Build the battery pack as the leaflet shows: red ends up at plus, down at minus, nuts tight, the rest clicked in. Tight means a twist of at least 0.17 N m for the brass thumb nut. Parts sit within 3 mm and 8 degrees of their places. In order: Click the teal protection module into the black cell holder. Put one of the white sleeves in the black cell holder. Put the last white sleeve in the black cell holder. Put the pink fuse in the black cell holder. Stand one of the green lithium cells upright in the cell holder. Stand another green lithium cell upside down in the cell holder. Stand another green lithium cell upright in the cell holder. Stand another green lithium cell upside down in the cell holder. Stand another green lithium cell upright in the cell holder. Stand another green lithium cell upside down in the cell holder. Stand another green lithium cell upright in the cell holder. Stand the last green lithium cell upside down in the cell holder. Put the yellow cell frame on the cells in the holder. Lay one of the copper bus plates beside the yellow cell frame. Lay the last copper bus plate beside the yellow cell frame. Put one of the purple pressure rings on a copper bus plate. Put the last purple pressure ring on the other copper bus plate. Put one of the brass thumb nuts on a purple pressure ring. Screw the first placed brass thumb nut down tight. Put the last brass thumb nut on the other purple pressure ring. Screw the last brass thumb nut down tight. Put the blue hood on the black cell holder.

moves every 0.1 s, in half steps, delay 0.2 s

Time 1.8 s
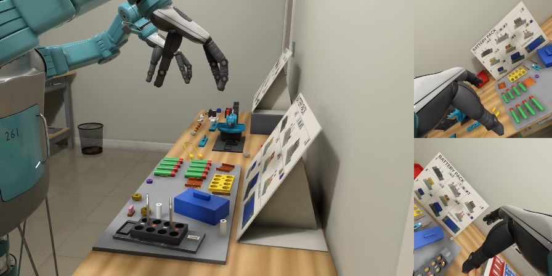C515 R492522426500600500600500497096t515488623i521606624m504606625e434500367 L470536535500600500400500503096t515512623i521394624m504394625e407517590

R442570434500486500500 L486576468500524500500
R444570436500486502500e433542421 L488578470500524500500
R444570436500486502500 L489572472500522500500
R442572434500488502500 L494544481
R442572434500486502500 L497516494
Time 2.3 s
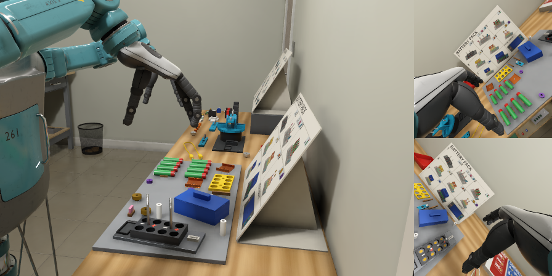C515 R479539411501600500600499509096t515488623i521606624m504606625e421512346 L467554527500600500403500522096t515512623i521394624m504394625e404523592

R444570436500486502500
R447564441500488502500
R466542463
R488516486502496500500
hold
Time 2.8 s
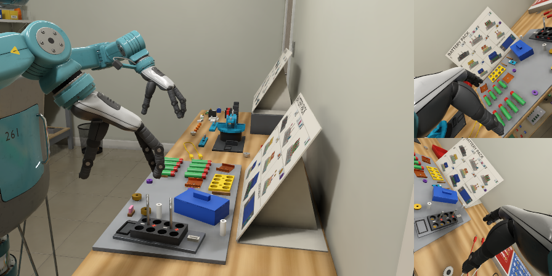C515 R464557394500600500598500520096t515488623i521606624m504606625e398522331 L466560525500600500404500527096t515512623i521394624m504394625e403524592

R502498502500500500500 L502500500500502500500
R500498500
hold
R500500500
Lm500501500
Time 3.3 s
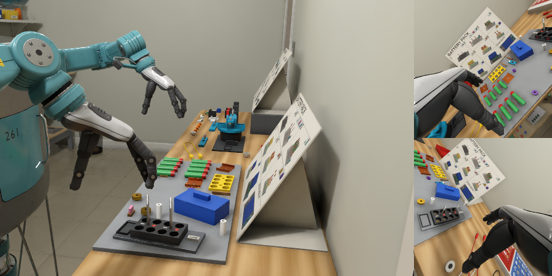C515 R462559393500600500598500522096t515488623i521606624m504606625e394523330 L467560525500600500404500528096t515512623i521394624m504394625e403524592

Li498500500m500515500
Li496500500m500547485
Li495500500m501555465
Lm502541453
Li498500500m502517465
hold
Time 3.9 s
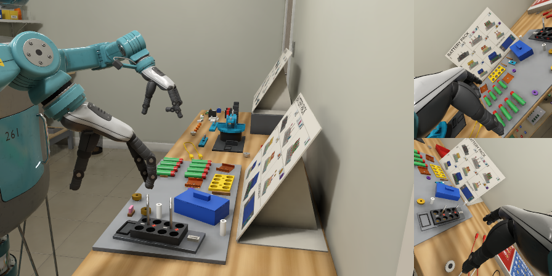C515 R462559393500600500598500522096t515488623i521606624m504606625e394523330 L467560525500600500404500528076t515512623i517395624m505447601e403524592

Lm500501495
hold
L505504493500498500500t500495501i500505501m500500499
L512514481t500489501i500511501e524496489
L522526467500496500500t500488501i500512501
L532536452500494500500t500489499i500513495
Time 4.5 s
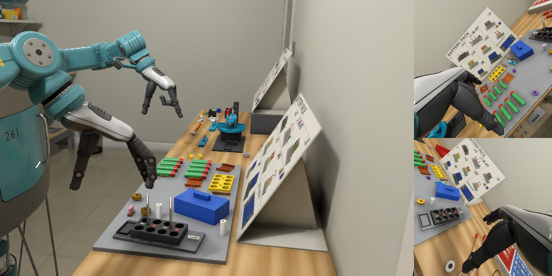C515 R462559393500600500598500522096t515488623i521606624m504606625e394523330 L467560525500600500404500528070t515511623i516396624m506456575e404525592

L538544442500492500500t500490494i500513487
L542546439500492500500t500488486i500506492
L542548439500492500500t500495493i500503493
L542548437500492498500t500498494i500502495
L540548437500492498500t500498498i500502498
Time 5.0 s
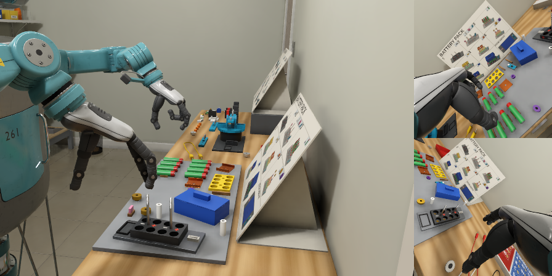C515 R462559393500600500598500522096t515488623i521606624m504606625e394523330 L475569512499600500403499523039t516491618i516418615m506456574e419527584

L540548437498492498500t500494497i500504500m500500498e556518439
L540548437498492500500t500499499i499500500m500501500e550520438
L542548437500494500500t500499500i500503498m500500499
L542548437500494498500t500497500i501504498m500500497
L542548437500492498500t500500498i500499499m500500501
